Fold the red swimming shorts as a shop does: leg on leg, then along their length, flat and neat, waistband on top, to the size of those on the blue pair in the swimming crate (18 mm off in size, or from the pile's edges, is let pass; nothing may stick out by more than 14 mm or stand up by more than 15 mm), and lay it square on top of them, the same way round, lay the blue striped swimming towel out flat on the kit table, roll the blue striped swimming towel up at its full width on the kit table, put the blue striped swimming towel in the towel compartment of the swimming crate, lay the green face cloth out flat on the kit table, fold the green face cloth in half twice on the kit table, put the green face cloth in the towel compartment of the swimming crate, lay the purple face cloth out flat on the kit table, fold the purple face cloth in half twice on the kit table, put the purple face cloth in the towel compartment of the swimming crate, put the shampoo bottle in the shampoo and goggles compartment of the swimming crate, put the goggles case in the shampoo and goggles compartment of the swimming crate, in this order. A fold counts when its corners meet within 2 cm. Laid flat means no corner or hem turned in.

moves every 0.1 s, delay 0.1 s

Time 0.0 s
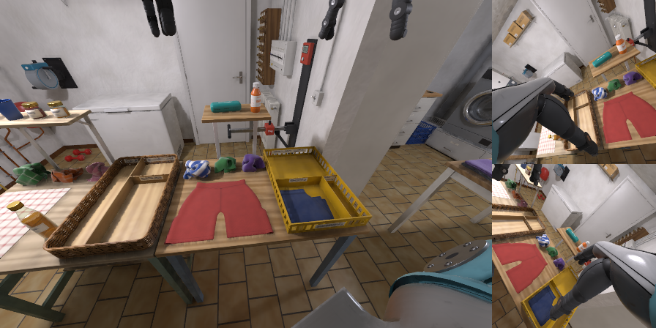C538 R541493331500600500455500589096t515488623i521606624m504606625e603486279 L468492331500600500545500411096t515512623i521394624m504394625e450490261 E474538

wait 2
L498503502499502500500
L494507505498504499500
L490513508497507498500
L486518511496509497500
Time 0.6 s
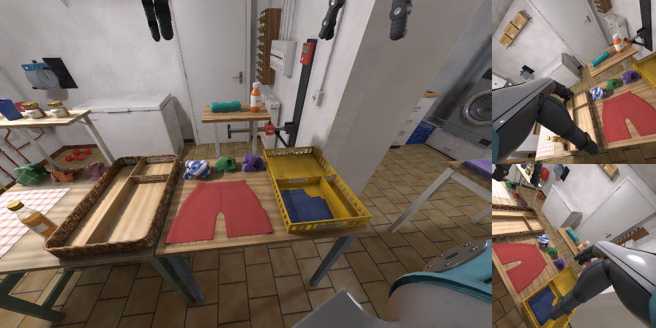C538 R541493331500600500455500589096t515488623i521606624m504606625e603486279 L466494332501600498541498409096t515512623i521394624m504394625e449491262 E474538

L482523513496511496500
L479528514496514495500
L474534515496516495500
L470540515496517494500
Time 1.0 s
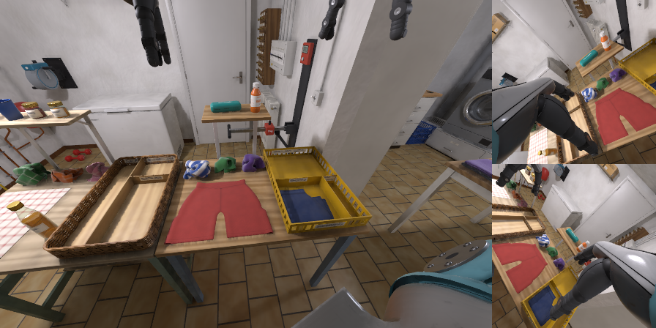C538 R541493331500600500455500589096t515488623i521606624m504606625e603486279 L458505337506599491524490403096t515512623i521394624m504394625e439498266 E474538

L467545514498517493500e463542513
L464550512499517493500e463550509
L461556509500516494500
L459560505501516494500
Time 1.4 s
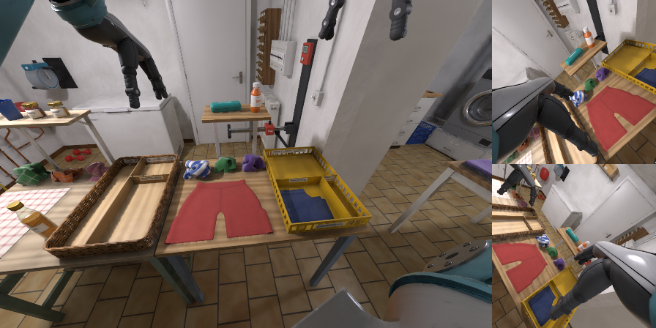C538 R541493331500600500455500589096t515488623i521606624m504606625e604486279 L444524343512598486498487401096t515512623i521394624m504394625e423515271 E474538

L457563500503515494500
L457565495504514495500e466560485
L458567489504512497500e471560480
L459566484505511499500e474558474
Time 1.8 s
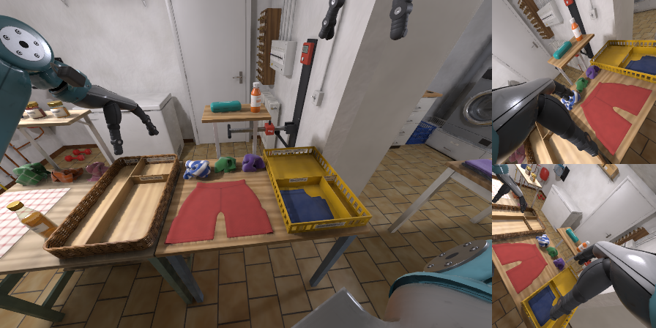C538 R541493331500600500455500589096t515488623i521606624m504606625e604486279 L426552342516598488476492403096t515512623i521394624m504394625e407540267 E474538

L460565479505510500500e476554469
L463561474505509502500e480549465
L467557471505508503500e483544463
L471552469504507504500e486538462
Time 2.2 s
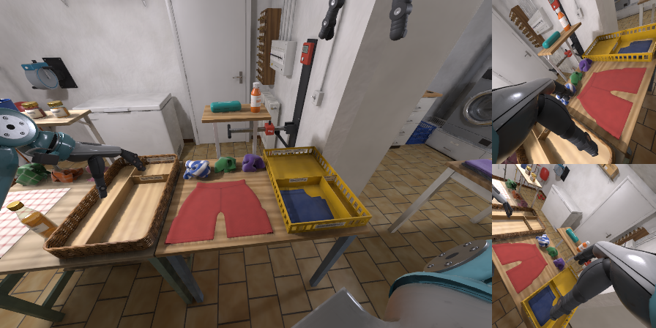C538 R541493331500600500455500589096t515488623i521606624m504606625e604486279 L410579332514599494462499407096t515512623i521394624m504394625e397563254 E474538

L474547469503507505500e489532463
L478540471503506505500e491526465
L482533472502506505500e493520468
L485527475502505505500e495515473
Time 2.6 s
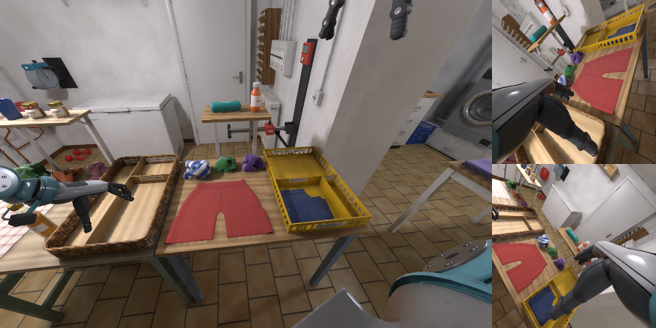C538 R541493331500600500455500589096t515488623i521606624m504606625e604486279 L399597320506600498453501411096t515512623i521394624m504394625e392577238 E474538

L489521480501504504500e497511478
L493515485501503503500
L495509490500502502500
L498505495500501501500
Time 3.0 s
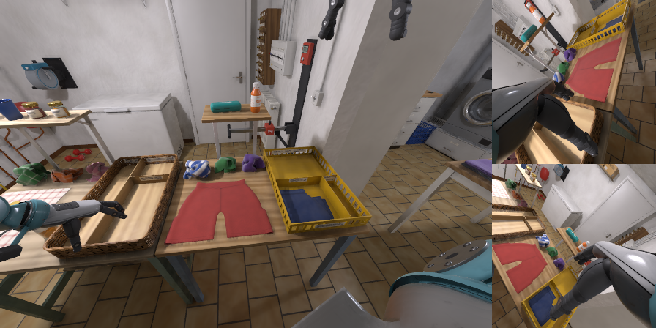C538 R541493331500600500455500589096t515488623i521606624m504606625e604486279 L395605312501600500448501414096t515512623i521394624m504394625e391583228 E474538

hold
L500500500
hold
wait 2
R499503502498501503500
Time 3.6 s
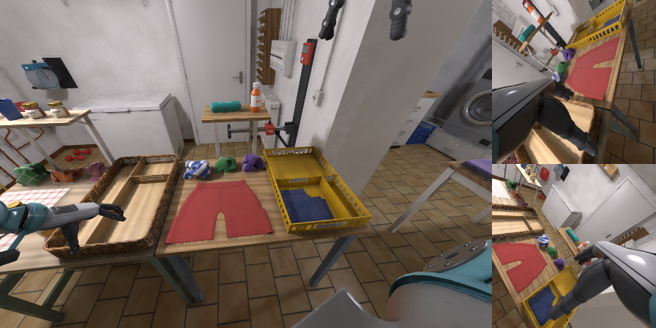C538 R541493331500600500455500589096t515488623i521606624m504606625e604486279 L394606311500600500448500415096t515512623i521394624m504394625e390583227 E474538

R496508505495501509500
R493514508492502516500e510514506
R490518511488504522500e514519507
R486521512483506528500e516526510
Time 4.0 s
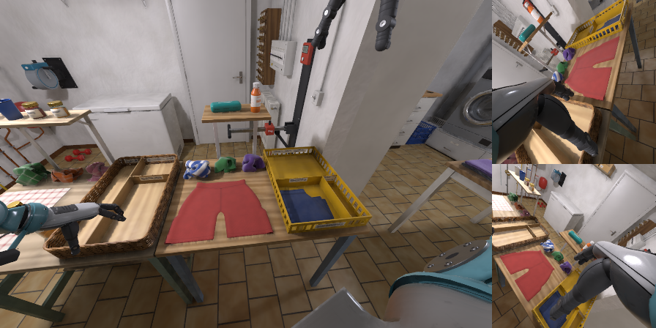C538 R538497333484598491457501591096t515488623i521606624m504606625e606489281 L394606311500600500448500415096t515512623i521394624m504394625e390583227 E474538

R482522513478507534500e518533513
R479522515473509540500e519540514
R478519517467511544500e518546516
R477518519460513546500e515552517
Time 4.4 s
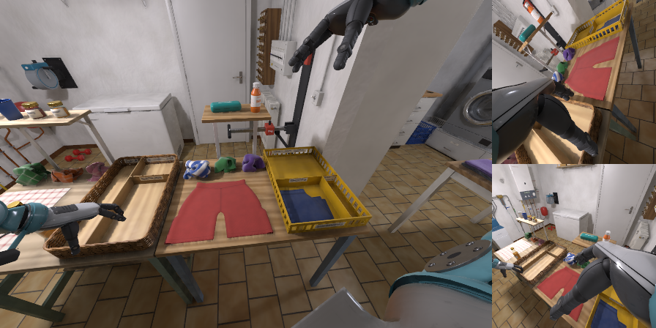C538 R528505338436569466465514593096t515488623i521606624m504606625e613502286 L394606311500600500448500415096t515512623i521394624m504394625e390583227 E474538

R478517523453514547500e511557518
R480518528447514548500e506562518
R482523532442513547500e501564516 Le500500500
R482532535437511544500e494565516
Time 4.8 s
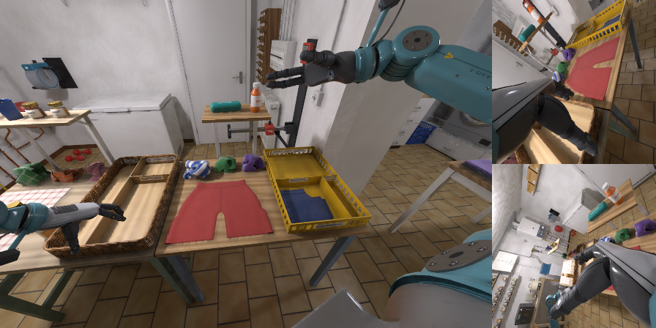C538 R518510348409482463459552575096t515488623i521606624m504606625e617526293 L394606311500600500448500415096t515512623i521394624m504394625e390583227 E474538

R480544536433510541500e488563514
R477556534431508537500e483560511
R475566530430507533500e480554508
R474572522431507528500
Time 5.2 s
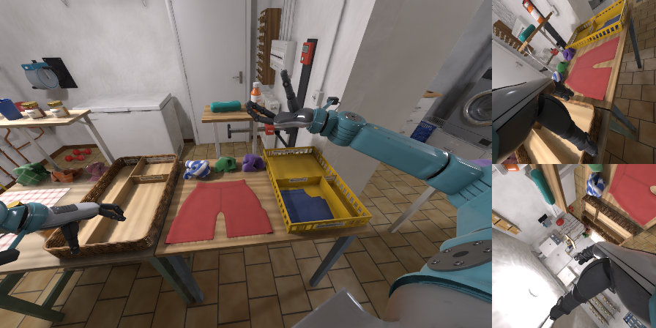C538 R510527365438427526428567517096t515488623i521606624m504606625e613553299 L394606311500600500448500415096t515512623i521394624m504394625e390583227 E474538

R472577512435506522500
R471578500440504518500
R470573488446503514500
R471565480453502509500
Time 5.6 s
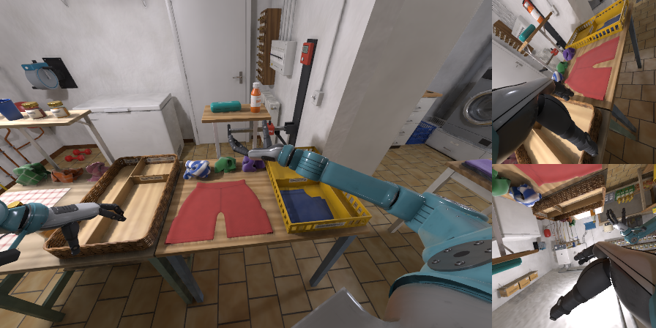C538 R499561371461466585410534473096t515488623i521606624m504606625e603572301 L394606311500600500448500415096t515512623i521394624m504394625e390583227 E474538

R473554476460501506500
R478542476469500504500e487512502
R484529480478500502500
R491517487486500501500
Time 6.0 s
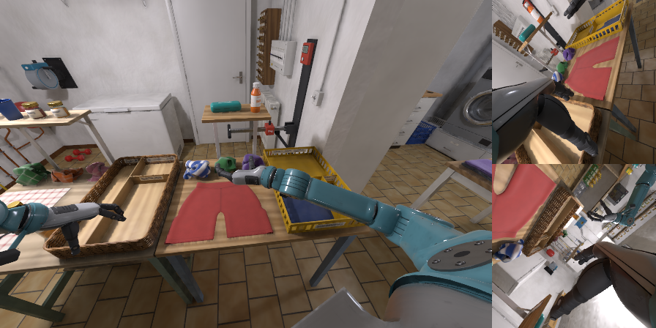C538 R489584361464511592408508463096t515488623i521606624m504606625e595582300 L394606311500600500448500415096t515512623i521394624m504394625e390583227 E474538

R496507494
hold
hold
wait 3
R498501500498500501500
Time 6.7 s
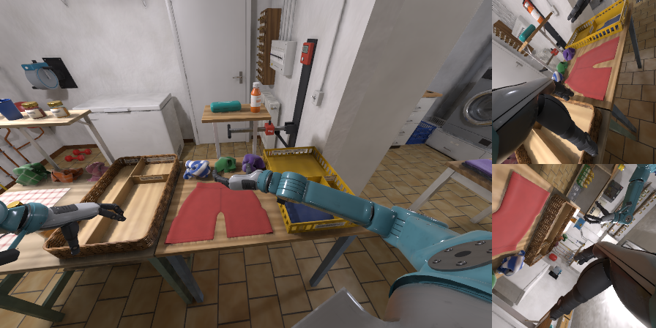C538 R487587359463519591408505462096t515488623i521606624m504606625e593583300 L394606311500600500448500415096t515512623i521394624m504394625e390583227 E474538

R492506496493500502500
R481513489485500503500
R469519481477500504500e475512507
R457523470470500505500e465513510
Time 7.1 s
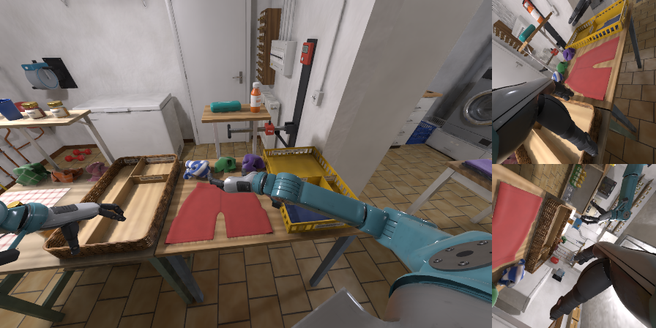C538 R481592355463531587408496462096t515488623i521606624m504606625e590585301 L394606311500600500448500415096t515512623i521394624m504394625e390583227 E474538

R447524457464498504500e456514512
R440522442461496501500e447513513
R437518429460495497500e440509513
R440512417461494493500e435502512
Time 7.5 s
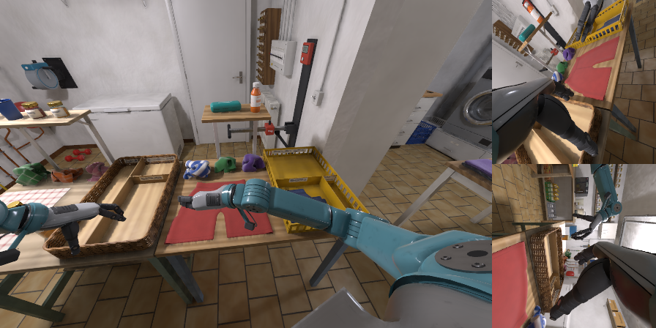C538 R458603334459570559409474468096t515488623i521606624m504606625e572591305 L394606311500600500448500415096t515512623i521394624m504394625e390583227 E474538

R448506410464493488500e434496510
R460501409470492484500e435490506
R473499414477493482500e439486503
R485498424483494481500e446483501
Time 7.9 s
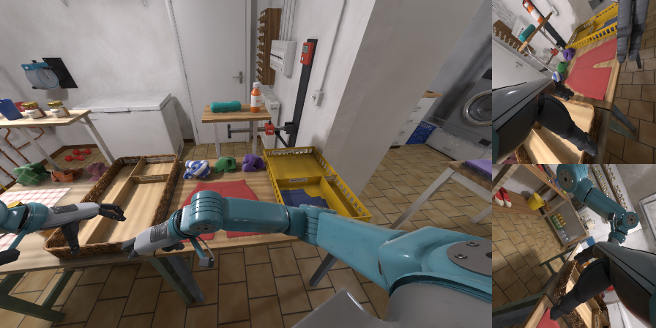C538 R439606295472595515407477471096t515488623i521606624m504606625e544590309 L394606311500600500448500415096t515512623i521394624m504394625e390583227 E474538

R494499437489496482500e454483498
R499499452493497485500e464485497
R502500467496498489500e475489497
R502500482498499493500e486493498
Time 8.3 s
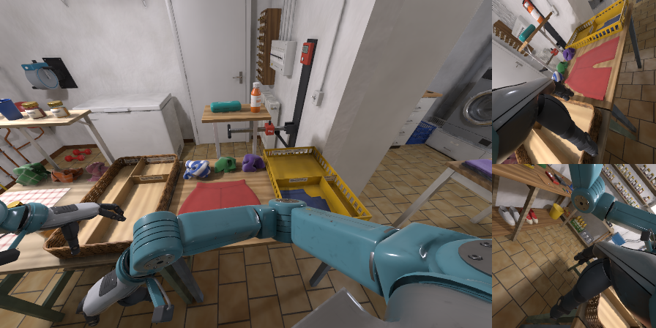C538 R438606269496600501405496469096t515488623i521606624m504606625e524583309 L394606311500600500448500415096t515512623i521394624m504394625e390583227 E474538

hold
hold
hold
hold
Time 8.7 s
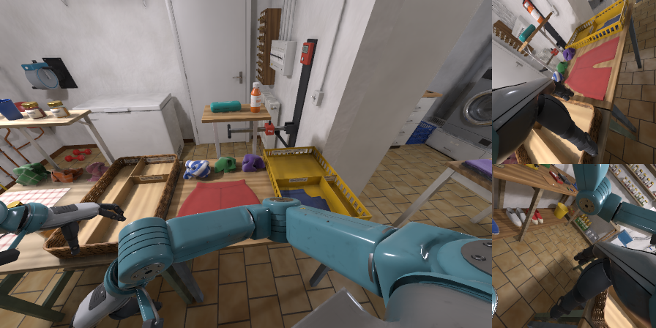C538 R438606266500600500405500468096t515488623i521606624m504606625e520582308 L394606311500600500448500415096t515512623i521394624m504394625e390583227 E474538

B501500499
B505502493
R500500500 B513504481
B523507466
R499501502500500500500 B533510453
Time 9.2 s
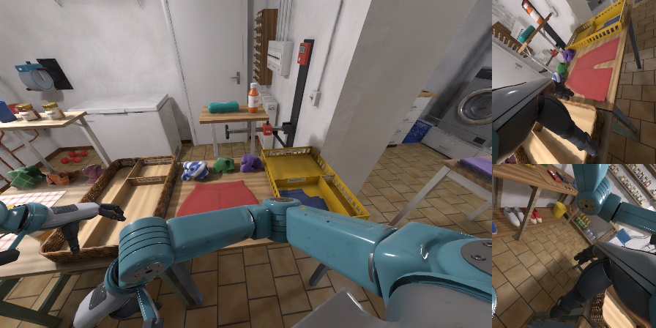C537 R438606267500600500405500468096t515488623i521606624m504606625e520582309 L394606311500600501448500415096t515512623i521394624m504394625e390583228 E474538

B540512443
R499500501 B546513435
B549513429
B551513427
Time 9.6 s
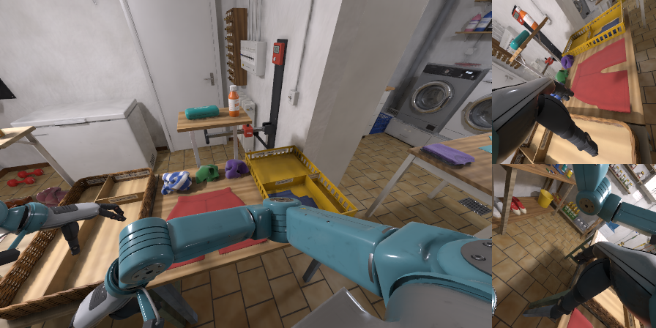C537 R438606266500600500405500468096t515488623i521606624m504606625e521582310 L394606311500600500448500415096t515512623i521394624m504394625e389583233 E474538

B550513428
B548513431
B544512436
B538510445
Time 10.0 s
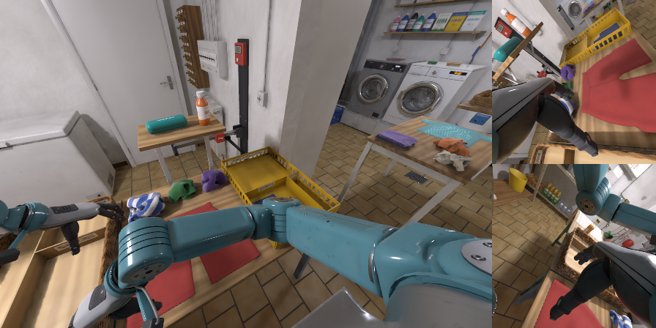C538 R438606266500600500405500468096t515488623i521606624m504606625e521582308 L394606311500600500448500415096t515512623i521394624m504394625e390583227 E474538

B530508456
B521506469
B511504483
hold
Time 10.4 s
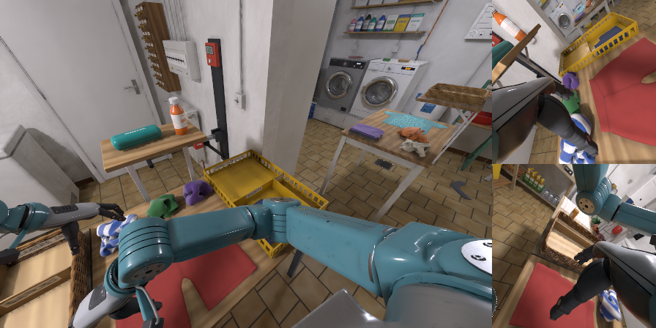C538 R438606266500600500405500468096t515488623i521606624m504606625e521582307 L394606311500600500448500415096t515512623i521394624m504394625e390583226 E474538

hold
hold
hold
hold
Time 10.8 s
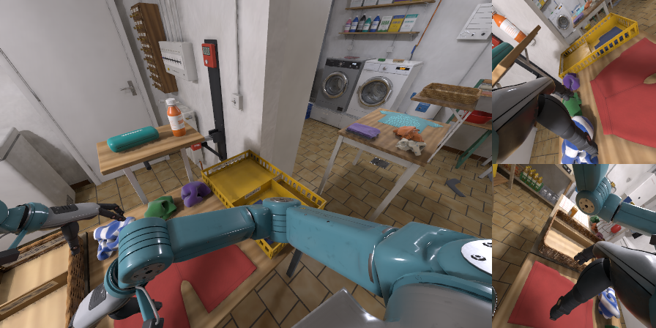C537 R438606266500600500405500468096t515488623i521606624m504606625e520582308 L394606311500600500448500415096t515512623i521394624m504394625e390583227 E474538

hold
hold
E507502
E529509
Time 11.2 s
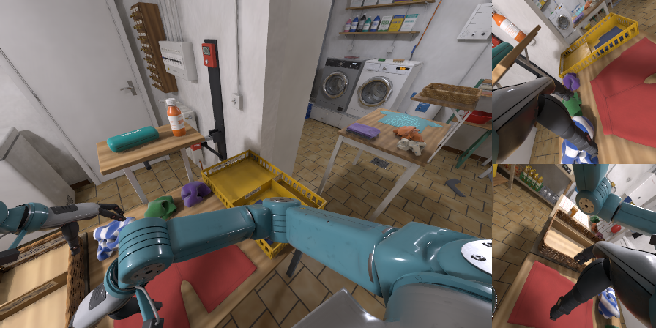C538 R438606266500600500405500468096t515488623i521606624m504606625e520582308 L394606311500600500448500415096t515512623i521394624m504394625e390583227 E474538

E561519
E591527
E606532
E602531
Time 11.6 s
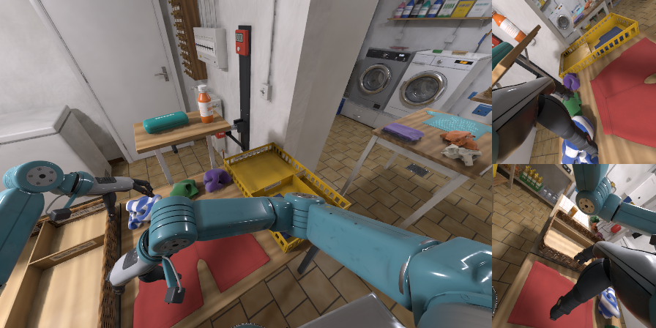C541 R447605279500600500401500489096t515488623i521606624m504606625e536580303 L414605332500600500431500427096t515512623i521394624m504394625e392582251 E486542

E579524
hold
hold
hold
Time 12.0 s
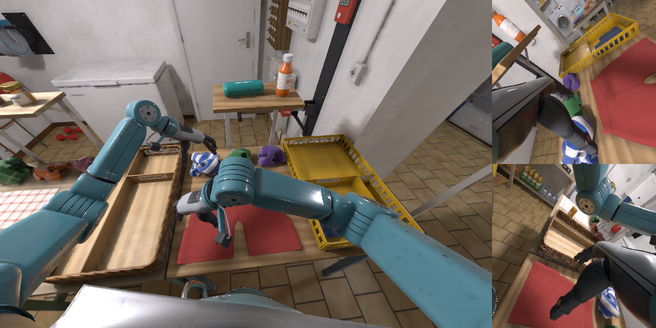C548 R469603296500600500403500526096t515488623i521606624m504606625e561578286 L457602358500600500410500457096t515512623i521394624m504394625e408579290 E507548

hold
hold
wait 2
R500501500 L500501500
R500507500e499508500 L500507500e498505501
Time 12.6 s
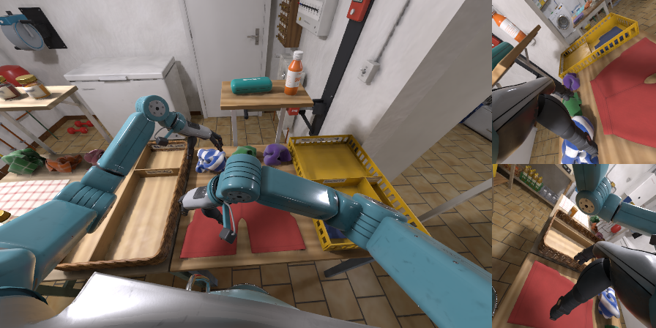C548 R471602297500600500404500528096t515488623i521606624m504606625e562578285 L460602359500600500409500460096t515512623i521394624m504394625e409579292 E509549

R500515500e499519500 L500515500e496513502
R500522501e498526500 L500523501e496520502
R500526501e499528500 L500527501e496523501
R500526500e500527501 L500526500e496523501
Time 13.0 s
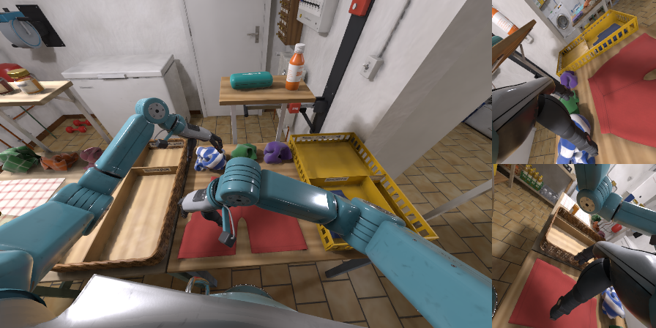C548 R471604296500600500404500528096t515488623i521606624m504606625e561579283 L460604358500600500409500460096t515512623i521394624m504394625e408578291 E509549

R500524499e499526502 L500524500e496522502
R500520500e499525503 L500521500e496521503
R500521500e498525503 L500521500e496521503
R500521500e498525503 L500520500e496521503
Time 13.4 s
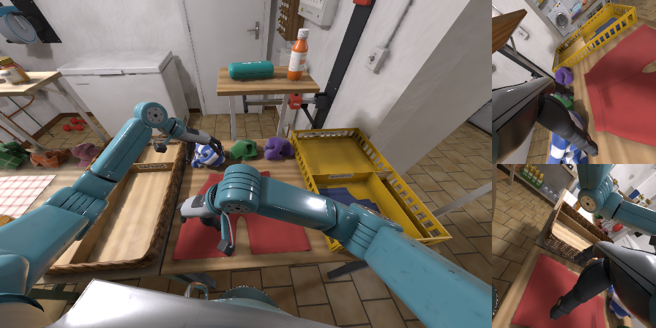C548 R470604293500600500404500528096t515488623i521606624m504606625e561581280 L460605355500600500409500460096t515512623i521394624m504394625e405578288 E509549

R500520500e498525503 L500519500e496521503
R500515500e497524504 L500515500e495519504
R500508500e496517504 L500508500e495512504
hold
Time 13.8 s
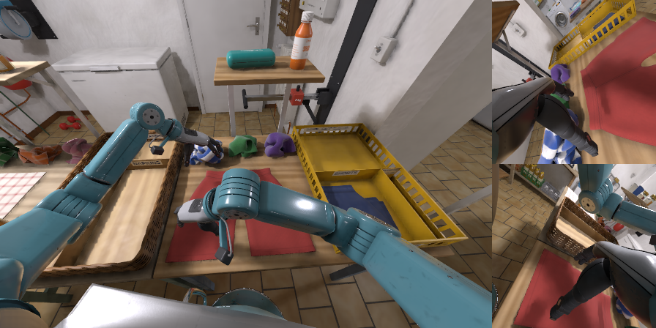C548 R470603289500600500404500528096t515488623i521606624m504606625e559582278 L459603351500600500409500459096t515512623i521394624m504394625e403578286 E509549

L500499499
L500500499
hold
Rm500499500 Lm500501500
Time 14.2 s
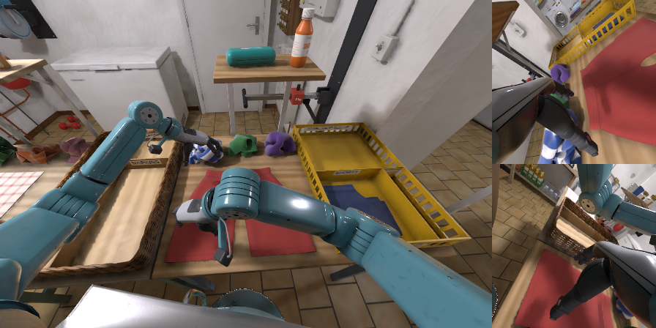C548 R470602289500600500404500528096t515488623i521606624m504606625e559583279 L459602351500600500409500460096t515512623i521394624m504394625e402578287 E509549

R495504498500499500500t500501500 L501504500t500499500m500501500
R488510495500497500500t500512503i500492502m500496500e493499501 L502509501500501500500t500488503i500508502m500504500
R483514493500495500500t500502501i500498501m500497500e492494505 L502513502500502500500t500498501i500502501m500503500
R481514493500495500500t500505500i500495500m500495500e492491508 L502514502500502500500t500495500i500505500m500505500
